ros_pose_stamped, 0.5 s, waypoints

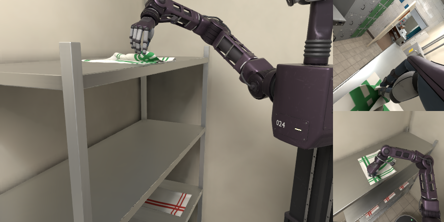R 455 -310 1539, 20 7 -98, 58 79 17, 0, tips 13 31 104, 18 41 105, 2 41 106, -10 38 102, -23 39 92. Camera 729 528 1552, -38 -89 -23, -92 39 1
pose: {position: {x: 0.4553, y: -0.3105, z: 1.5395}, orientation: {x: 0.316, y: 0.943, z: 0.064, w: 0.085}}
gripper: {position: 0.0000}
thumb: {thumb_x: 0.0125, thumb_y: 0.0311, thumb_z: 0.1045}
index: {index_x: 0.0184, index_y: 0.0409, index_z: 0.1051}
middle: {middle_x: 0.0022, middle_y: 0.0407, middle_z: 0.1057}
ring: {ring_x: -0.0101, ring_y: 0.0380, ring_z: 0.1025}
little: {little_x: -0.0234, little_y: 0.0394, little_z: 0.0920}

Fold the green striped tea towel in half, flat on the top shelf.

pose: {position: {x: 0.4542, y: -0.3115, z: 1.5389}, orientation: {x: 0.316, y: 0.943, z: 0.063, w: 0.085}}
thumb: {thumb_x: 0.0141, thumb_y: 0.0468, thumb_z: 0.0981}
index: {index_x: 0.0168, index_y: 0.0311, index_z: 0.1005}
middle: {middle_x: 0.0034, middle_y: 0.0363, middle_z: 0.1032}
ring: {ring_x: -0.0105, ring_y: 0.0385, ring_z: 0.1025}
little: {little_x: -0.0233, little_y: 0.0394, little_z: 0.0920}
